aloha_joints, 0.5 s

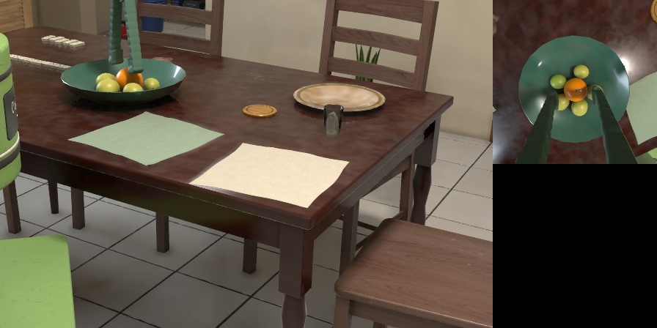R joints -55 64 66 0 50 33, 482 581 93, 0 0 -100, 37 -93 0, 92. Torso joints 54. Camera 282 -1493 655, 23 89 -38, 97 -25 2
[-0.954, 1.110, 1.160, 0.000, 0.867, 0.574, 0.66, 0.054]

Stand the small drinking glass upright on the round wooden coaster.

[-0.850, 0.968, 1.340, -0.055, 0.757, 0.509, 0.61, 0.054]
